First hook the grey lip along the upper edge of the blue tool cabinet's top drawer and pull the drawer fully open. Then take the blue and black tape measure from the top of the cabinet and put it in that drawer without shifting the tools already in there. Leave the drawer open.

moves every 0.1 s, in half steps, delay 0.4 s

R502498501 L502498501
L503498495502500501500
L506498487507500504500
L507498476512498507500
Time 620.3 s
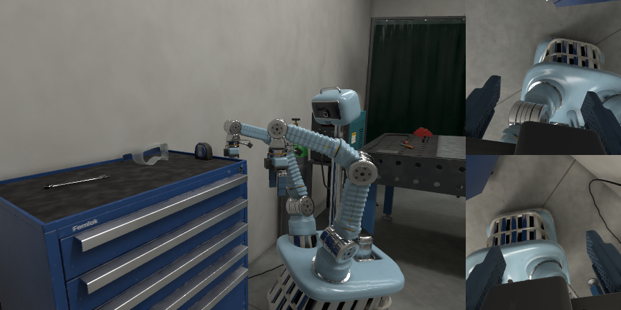C511 R498590597500600500484500599094e565560629 L539582501500600500484500599094e610558489

L508498467517496510500
L509498454522496514500
L510498445525496517500
L507496439528494519500
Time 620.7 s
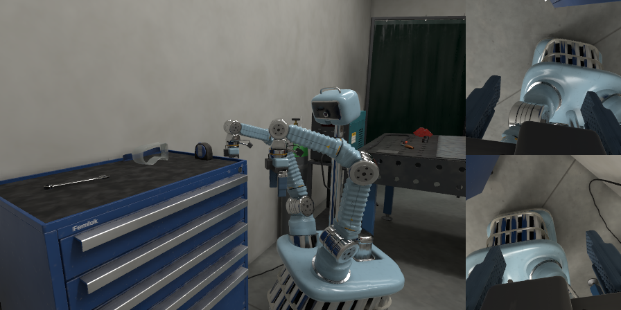C511 R498590597500600500484500599094e565560629 L539582499499600503484497599094e611558489

L504496439531494519500
L499496441531494519500
L494496440531494519500
L491496443530494520500
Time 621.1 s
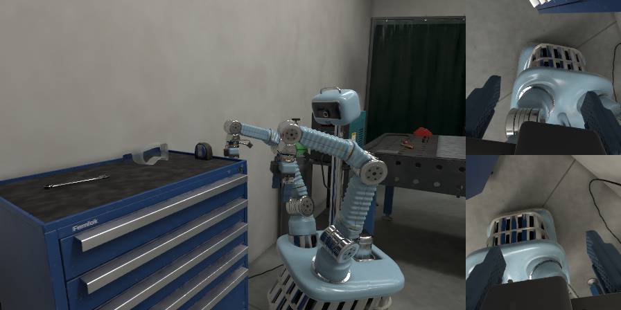C511 R498590597500600500484500599094e565560629 L541583490489598518482481597094e618558491

L487496441531494519500
L483494443531494519500
L479494443529494518500
L478492444530494520500
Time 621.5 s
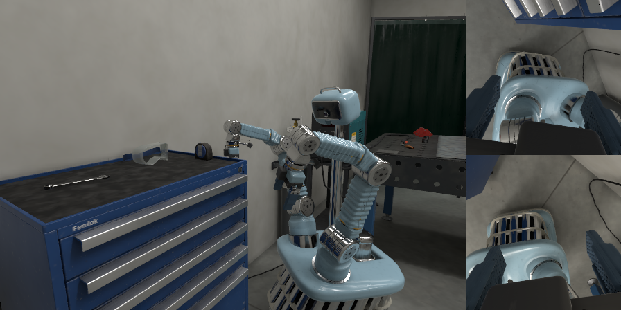C511 R498590597500600500484500599094e565560629 L540582479476590537483459589094e620559491

L476494448530494520500
L475494449530494520500
L474494451531494519500
L471492452531494519500
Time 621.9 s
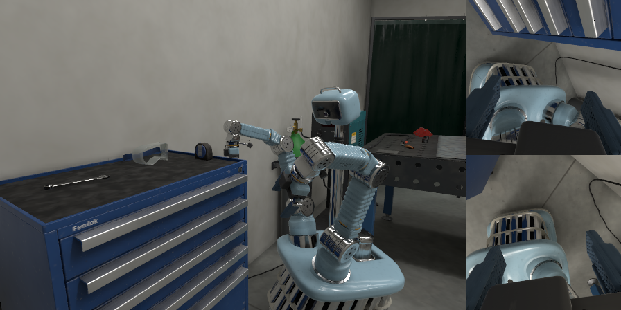C511 R498590597500600500484500599094e565560629 L536581467465577553486440578094e616559487

L468492452531494519500
L466492456531494519500
R502496501 L465490458532494520500
L463488461532494520500
